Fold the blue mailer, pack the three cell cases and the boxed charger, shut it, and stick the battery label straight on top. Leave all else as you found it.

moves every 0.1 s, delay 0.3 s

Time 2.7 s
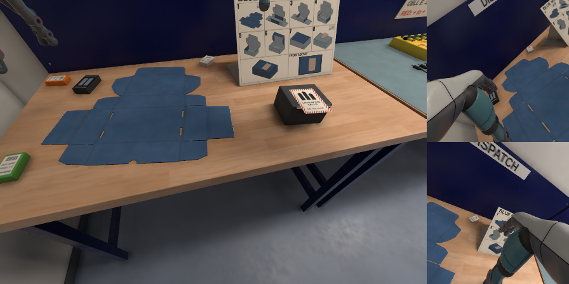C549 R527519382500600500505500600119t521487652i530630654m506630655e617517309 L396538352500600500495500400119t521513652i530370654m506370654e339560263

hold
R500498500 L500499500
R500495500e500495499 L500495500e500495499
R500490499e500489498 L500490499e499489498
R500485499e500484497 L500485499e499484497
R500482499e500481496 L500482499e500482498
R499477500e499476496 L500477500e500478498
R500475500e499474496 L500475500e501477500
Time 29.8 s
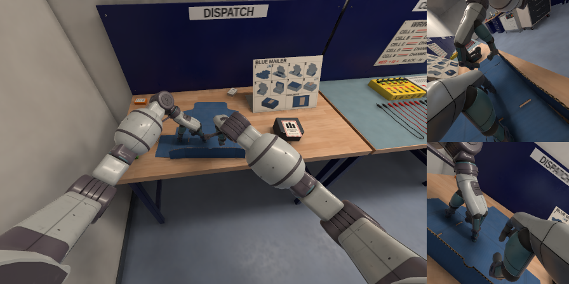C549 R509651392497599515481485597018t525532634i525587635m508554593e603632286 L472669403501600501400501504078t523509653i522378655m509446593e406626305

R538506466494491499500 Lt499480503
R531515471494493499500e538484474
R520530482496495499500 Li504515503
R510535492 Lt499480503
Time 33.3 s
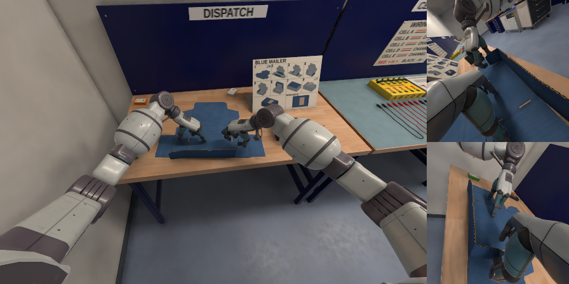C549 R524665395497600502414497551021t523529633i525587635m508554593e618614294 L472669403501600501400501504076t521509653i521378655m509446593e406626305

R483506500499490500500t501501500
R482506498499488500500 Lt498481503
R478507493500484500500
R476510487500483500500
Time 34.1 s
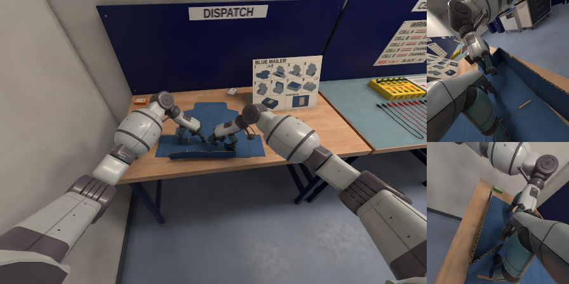C549 R509669389497600501401497517021t524529633i525587635m508554593e607615302 L472669403501600501400501504076t521508653i521378655m509446593e406626305

R531481520500520501500
R531477512500520500500e527489489 Lt499482503
R528473506500519500500t500500501
R525472508500514500500
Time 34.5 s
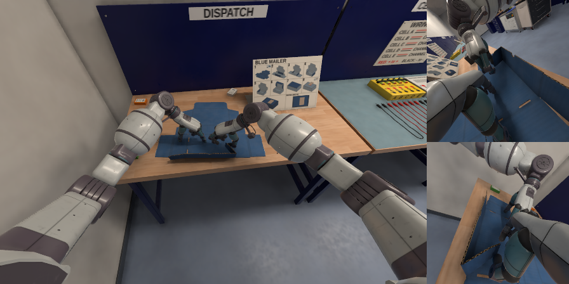C549 R515664393496600501405496532021t524529633i525587635m508554593e612614300 L472669402501600501400501504076t521508653i521378655m509446593e406626305

R520475515500503501500
R516481524500492501500
R515489532500484501500
R518497537499481501500
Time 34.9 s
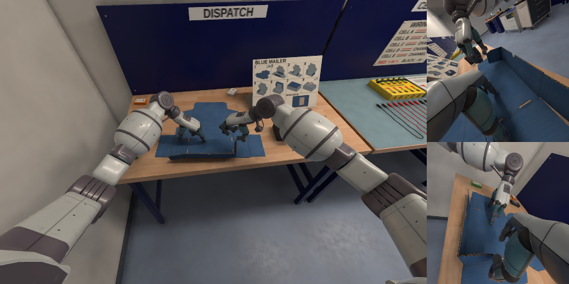C549 R526652396496600502413496548021t524529634i525587635m508554593e620609298 L472669403501600501400501504076t521508653i521378655m509446593e406626306

R520499540500480502500
R519501539500480502500
R518505537500482501500 Li505515503
R516511534500485500500 Lt499483503
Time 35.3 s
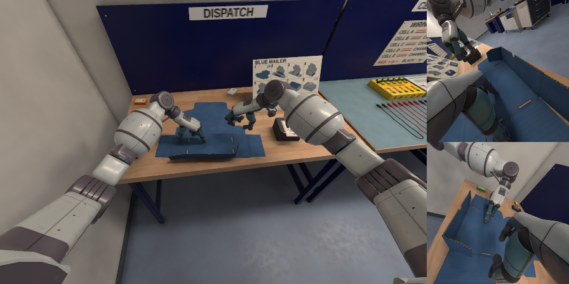C549 R533648410494600502403493525021t524529634i525587635m508554593e613603308 L472669402501600501400501504076t521508653i521378655m509446593e406626305

R514522530500488500500
R512534526500492500500
R510547522500496499500
R508548518
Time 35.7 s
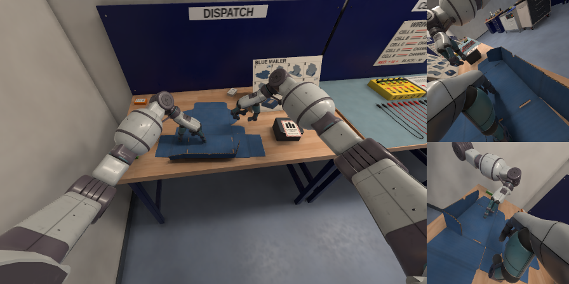C549 R539650421491600500401491504021t524529634i525587635m508554593e603598317 L472669403501600501400501504076t521508653i522379655m509446593e406626305

R504532510
hold
hold
Li504515503
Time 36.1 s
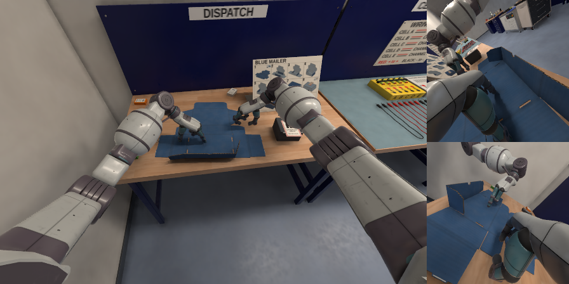C549 R543667428490599499401490499021t524529634i525587635m508554593e586596327 L472669402501600501400501504076t521508653i522379655m509446593e406626305

R500504502 Lt499484502
hold
R500504503
R500505503
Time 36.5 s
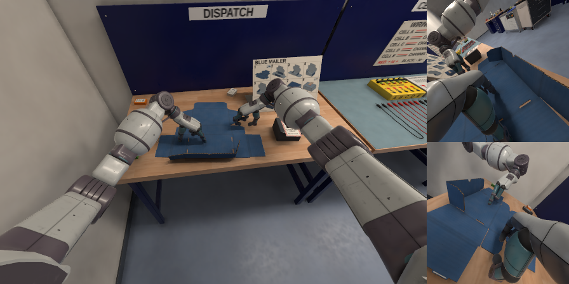C549 R543667429491600500400491499021t524529634i525587635m508554593e586596327 L472669403501600501400501504076t521508653i522379655m509446593e406626305

hold
R499503502
hold
hold
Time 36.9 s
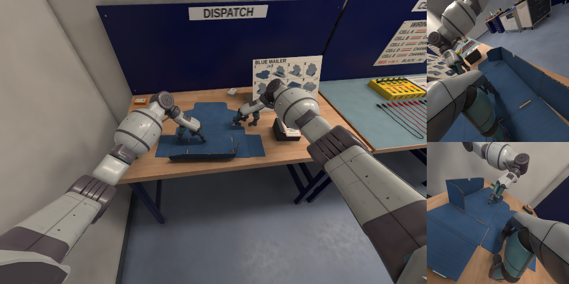C549 R543668429491600500400491499021t524529634i525587635m508554593e586596327 L472669403501600501400501504076t521509653i522379655m509446593e406626305

R499508500 Lt499483503
R498516497
R497519497
R497516499 Lt499482503i504515503
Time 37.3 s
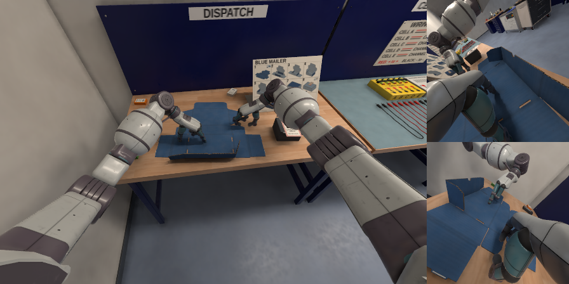C549 R543669429491600500400491499021t524529634i525587635m508554593e586596327 L472669403501600501400501504076t521509653i522379655m509446593e406626305

R496510502
R494507502
R492506501
R491506501
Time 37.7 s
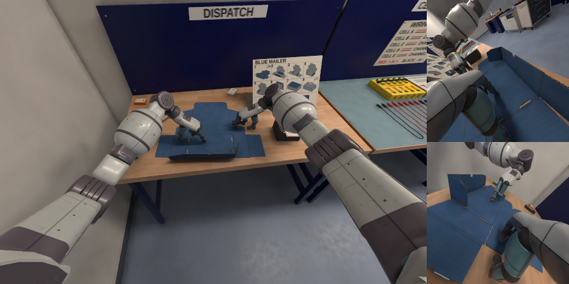C549 R542673428491600500400491499021t524529633i525587635m508554593e585598326 L472669403501600501400501504076t521509653i522379655m509446593e406626305

R491506501 Li504515503
R491505502e500501500 Lt499482503
R493503502500500501500i500501500e502500500
R494501502499500503500
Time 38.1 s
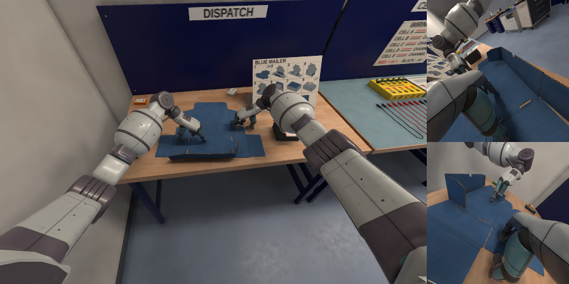C549 R539674428491600500400491499021t524529633i525586635m508554593e583599326 L472669403501600501400501504076t521509653i521379655m509446593e406626306

R495496501499500504500
R495492501500500505500
R493486502500500506500t500503497
R491483502499500507500
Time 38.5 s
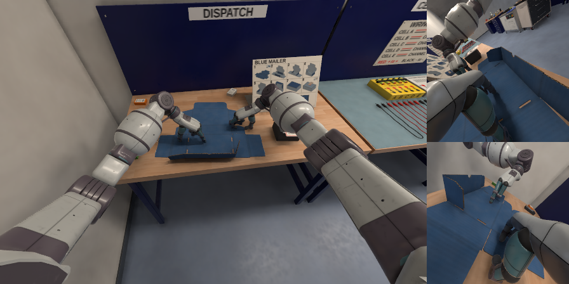C549 R538672427489599500401489499023t524527635i525587635m508554593e584598326 L472669402501600501400501504076t521509653i521379655m509446593e406626305

R486481502499500507500t500505496
R481482501499500506500
R476484501500499506500t499505498 Lt499482503
R472487501500499506500
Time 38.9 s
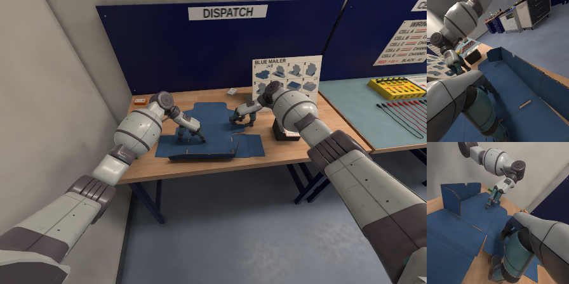C549 R536665428481598500402481500024t524527633i525587635m508554593e587598325 L472669403501600501400501504076t521509653i521379655m509446593e406626305

R470493502499499507500t500504499
R468497502499500507500
R467504502499500506500t500500502
R467509502t500498503
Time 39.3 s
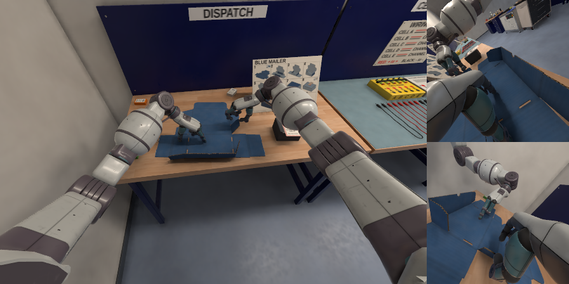C549 R527656428473596501404473499018t524532629i525587635m508554593e586599325 L472669403501600501400501504076t521509653i521379655m509446593e406626306

R469517502499500502500t500495505e482504504 Lt500483503
R471520503500500502500t500496504
R477525502500500502500
R482527502500500502500t500497502
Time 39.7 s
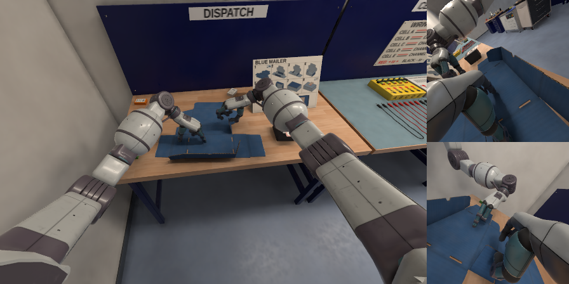C549 R514658427468595500405468499019t524532632i525587635m508554593e579601325 L472669402501600501400501504076t521508653i521379655m509446593e406626305

R490507501
R496476501
R506459499500500499500
R513464494500500498500t501501499
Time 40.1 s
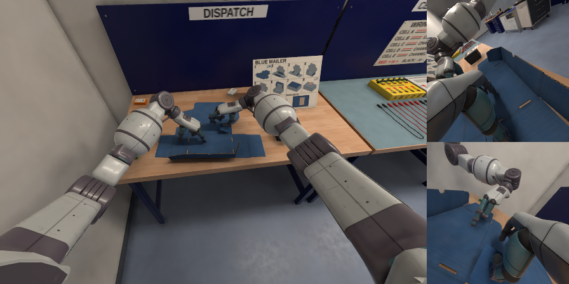C549 R506665426466594500406466499022t524528635i525587635m508554593e572603326 L472669402501600501400501504076t521508653i521379655m509446593e406626305

R524481486499500497500e537501488 Lt499484503
R535493481499500496500t500501499
R544500478499500495500 Lt499484502
R546502476499500494500
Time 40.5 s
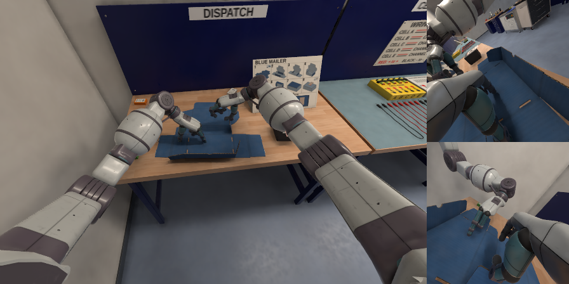C549 R511650424469595501405469499022t524528634i525587635m508554593e585603323 L472669403501600501400501504076t521508653i522379655m509446593e406626305

R546501476499500493500 Lt499485502
R546501476499499493500
R546501476498499494500e539495478
R546501476498500494500
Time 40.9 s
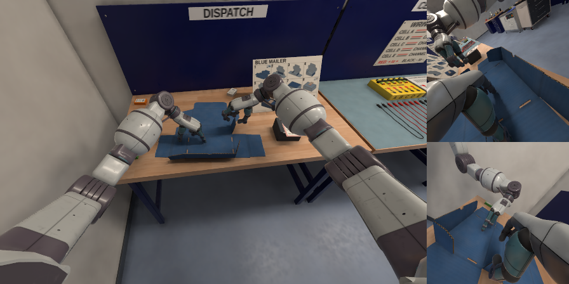C549 R529649413478597501403478500022t524529634i525587635m508554593e603605313 L472669402501600501400501504076t521509653i522379655m509446593e406626305

R544504478499500494500 Lt499484503
R540510480499500495500
R533520484498500496500
R526531487498500497500
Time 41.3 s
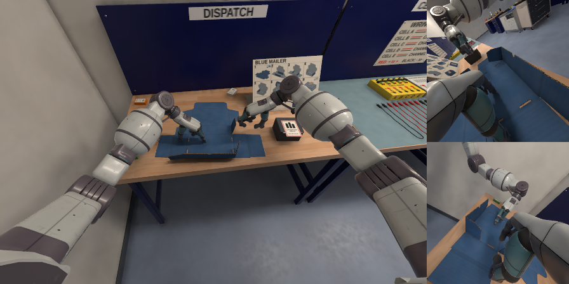C549 R546648404486599501401486500022t524529634i525587635m508554593e616603306 L472669402501600501400501504076t521509653i522379655m509446593e406626305

R520541491
R516548494
R510537497e499508494
R504518500
